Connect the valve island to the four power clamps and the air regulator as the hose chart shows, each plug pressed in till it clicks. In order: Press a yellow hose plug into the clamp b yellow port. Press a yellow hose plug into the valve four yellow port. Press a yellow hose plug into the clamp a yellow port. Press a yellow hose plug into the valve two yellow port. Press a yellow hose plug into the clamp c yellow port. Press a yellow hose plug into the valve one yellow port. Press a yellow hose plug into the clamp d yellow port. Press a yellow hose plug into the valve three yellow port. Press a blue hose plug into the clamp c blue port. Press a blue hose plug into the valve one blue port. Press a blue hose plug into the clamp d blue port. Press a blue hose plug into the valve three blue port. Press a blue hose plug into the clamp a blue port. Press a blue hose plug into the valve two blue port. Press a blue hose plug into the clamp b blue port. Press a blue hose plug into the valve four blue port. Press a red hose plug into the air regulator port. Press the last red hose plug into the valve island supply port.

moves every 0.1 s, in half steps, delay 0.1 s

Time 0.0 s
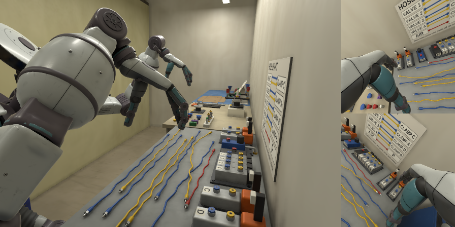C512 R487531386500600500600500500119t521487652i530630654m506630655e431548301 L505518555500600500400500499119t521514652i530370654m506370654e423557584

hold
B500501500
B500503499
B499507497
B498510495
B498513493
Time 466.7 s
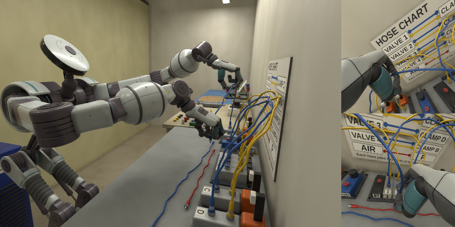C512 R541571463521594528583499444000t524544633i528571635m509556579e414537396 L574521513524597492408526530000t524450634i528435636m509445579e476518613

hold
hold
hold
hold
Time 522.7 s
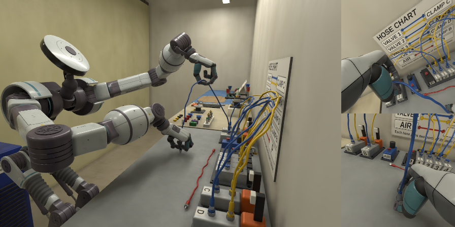C512 R511598498510591539595504468000t523543633i527570635m509554584e411554393 L542517515513599496404514523000t523451634i528437635m509444579e472514621

Rm500500496
hold
hold
Rm500501498
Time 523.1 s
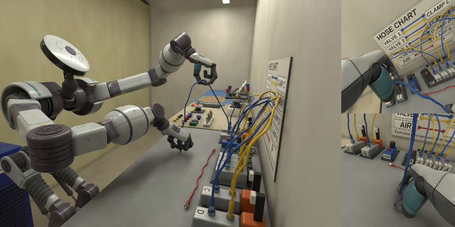C512 R511598498510591539595504468000t523543633i527570635m509555579e411554393 L542517515513599496404514523000t523451634i528437635m509444579e472514621

hold
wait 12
R502484494500502500500 L506500494
R504466489500506500500 L513502485501502498500
R508448482500508500500e497470495 L518502479
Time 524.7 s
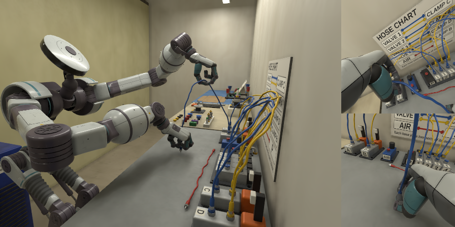C512 R512595497510591539594504466000t523543633i527570635m509555579e410553393 L544517513514599496404514523000t523451634i528437635m509444579e473514620

R511436474500510500500e497462495 L521502475499502496500
R517426461500516500500e497458495 L527504471499502496500
R524428447499522497500t503511495e492460491 L532506467499502496500
R533446427499528497500e492470493 L539506458497504495500
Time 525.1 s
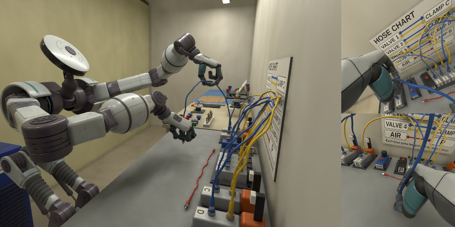C512 R516580489516591538589503455000t523543633i527570635m509555579e410544392 L550518507516599496405516525000t523451634i528437635m509444579e475514614

R539470410498532499500e489482490 L543506453498504493500
R543486403498534499500e491490490 L546508452498504493500e513500456
R545492403499534497500e494494494 L546508450498504493500e510500457
R545494405499534497500e495494496 L545506454498504493500
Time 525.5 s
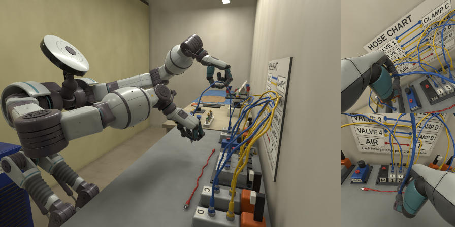C512 R525575468525591532576502435000t524543633i527570635m509555579e407542390 L560519497519598494406520528000t523451634i528437635m509444579e477514604

R543494405498534499500e500494500 L542508457498504493500
R542494407497534497500e503494503 L536506463
R540494412497532497500e508494507 L532506468497502495500
R535494427497528497500e508494507 L526504473497502495500
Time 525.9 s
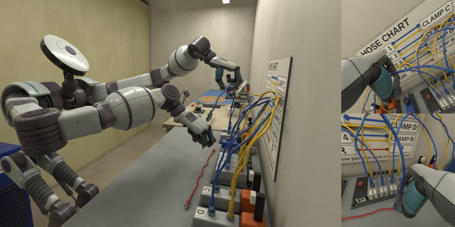C512 R535574447533591525558501418000t524543633i527570635m509555579e407540390 L568520488522597493407523530000t523451634i528437635m509444579e478515594

R529496440496522499500e508496507 L522504478497502495500
R523498457498516499500e506496506 L516500482
R514498471498512499500 L512500489
R507500485 L504500493
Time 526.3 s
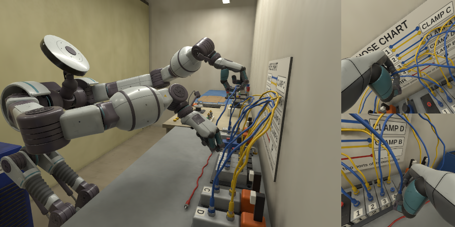C512 R540573436537591519546500411000t524543633i527570635m509555579e409539392 L572521484524597492408525530000t523451634i528437635m509444579e479515590

hold
R500500500 L500500500
hold
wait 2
Rt504510496
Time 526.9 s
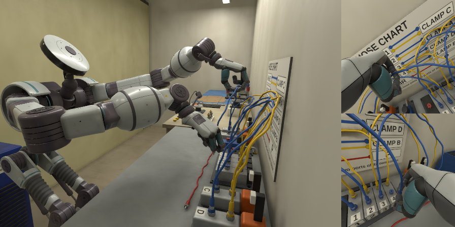C512 R540573436537591519546500411000t524543633i527570635m509555579e409540392 L572521484524597492408525530000t523451634i528437635m509444579e479515589

hold
hold
hold
hold
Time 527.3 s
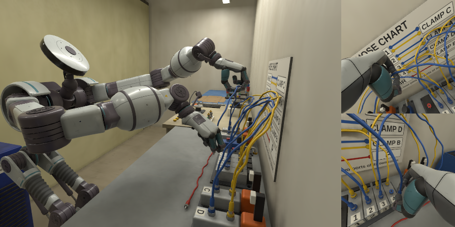C512 R540573436537591519546500411000t526542633i527570635m509555579e409540392 L572521484524597492408525530000t523451634i528437635m509444579e479515589

hold
hold
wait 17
Rt501511495i502490494
hold
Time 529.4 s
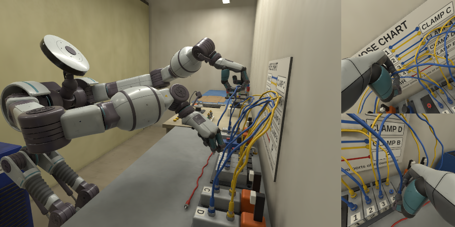C512 R540573436537591519546500411000t526542633i527570635m509555579e409540392 L572521484524597492408525530000t523451634i528437635m509444579e479515589

R509504497501502498500 L509504499
R524508491 L518508496
R537514489 L528514491
R544516487 L535516491
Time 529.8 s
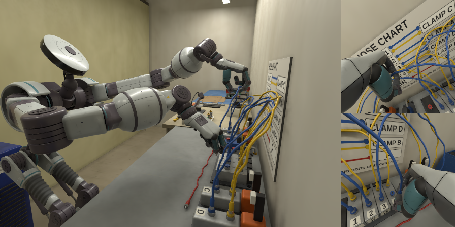C512 R546575434537591519545500411000t525542633i527570635m509555579e412541394 L577523483524597492408525530000t523451634i528437635m509444579e479516587

R542516489 L533516490
R533518490499502497500e518504516 L528512492
R519518494e511504510 L519508494
R507516498e503506503 L514506496
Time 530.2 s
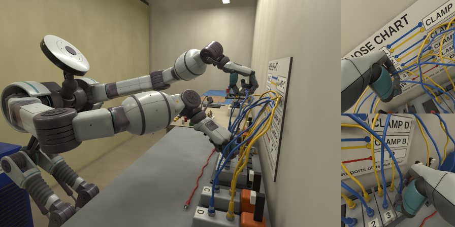C512 R552579432538591518544499410000t525542633i527570635m509555579e415542398 L582525481523597492408525530000t523451634i528437635m509444579e480518581

R502514501 L509504497
R500512500 L507504498
R500510500 L507504498
R500508500 L507502498
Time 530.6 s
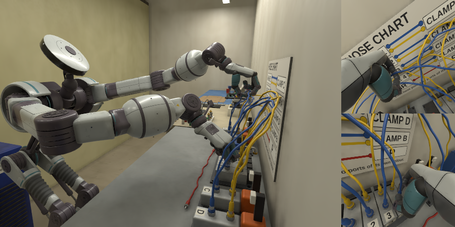C512 R552582432538591518544499410000t525542633i527570635m509555579e415544398 L584526481524597492408525530000t523451634i528437635m509444579e480518580

R500508500 L506502500
R500506500 L504502499
hold
R500506500
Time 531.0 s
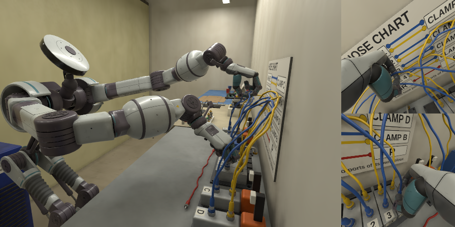C512 R552582432539591518544499410000t525542633i528570635m509555579e415544397 L585526481524597492408525530000t523451634i528437635m509444579e480518579

hold
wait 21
R500506500499500504500t501513495i502487493
R502510501498500506500t501514494i502486492
R502514501
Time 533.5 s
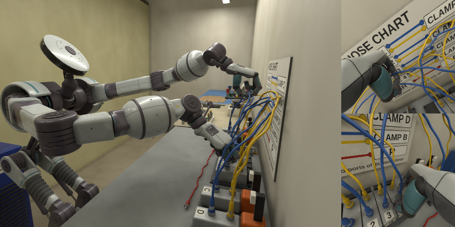C512 R552582432537591517544499410000t525542633i527570635m509555579e416544398 L585526481524597492408525530000t523451634i528437635m509444579e480518579

R499522502
R499524502
R499524502
R501524503
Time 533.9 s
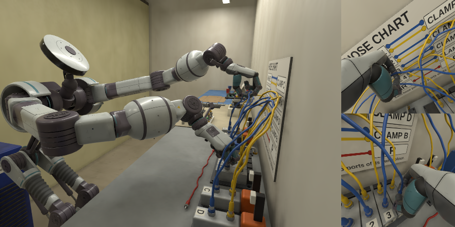C512 R552584432537591517544499410000t525543633i527570635m509555579e416545398 L584526481524597492408525530000t523451634i528437635m509444579e480518579

R501526503
hold
hold
hold
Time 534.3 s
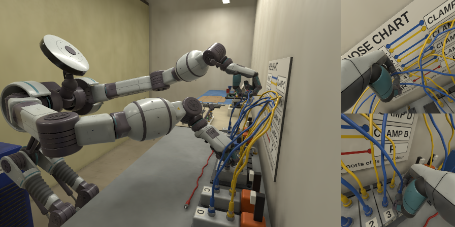C512 R552585432537591517544499410000t525543633i527570635m509555579e416545398 L584526481524597492408526530000t523451634i528437635m509444579e480518579

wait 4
R501512503
R501504503
R501498503
R499494502e502490501
R499494502
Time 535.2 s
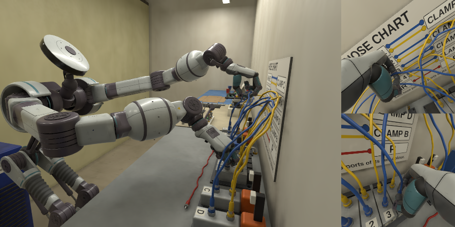C512 R552585432536592517544499410000t525543633i527570636m509555579e416545398 L585527481524597492408525530000t523451634i528437635m509444579e480518579

hold
hold
hold
hold
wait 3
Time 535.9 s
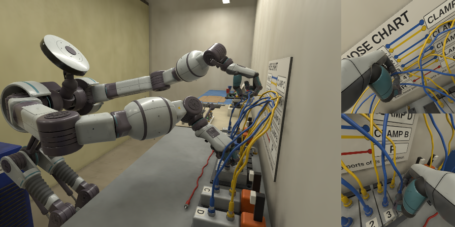C512 R552584432536592517544499410000t525543633i527570636m509555579e416544398 L585527480524597492408525530000t523451634i528437635m509444579e480518579

R499496502
hold
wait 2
Rt501512494i503485490
hold
